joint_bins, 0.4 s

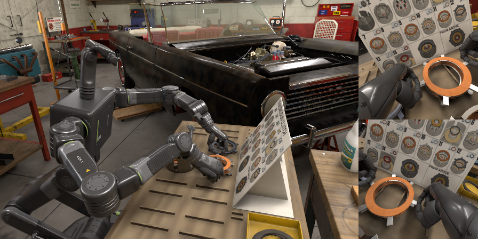R joints 91 50 -75 105 -123 66 -106, 607 -167 34, 5 34 -94, 99 -17 0, 0, tips 17 42 106, 19 52 107, 7 44 68, -10 41 61, -21 40 55. L joints 99 25 -85 87 65 -58 65, 632 -7 34, -5 -34 -94, -99 16 0, 0, tips 17 -42 106, 19 -50 107, 7 -43 69, -10 -41 61, -21 -41 55. Torso joints 149. Base. Camera 589 -1014 642, -11 91 -40, 99 11 -3

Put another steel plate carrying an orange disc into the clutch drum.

134 129 131 130 134 134 126 0 128 128 128 128 128 128 128 128 128 128 128 128 128 128 128 133 128 131 129 134 122 125 0 128 128 128 128 128 128 128 128 128 128 128 128 128 128 128 128 128 128 128
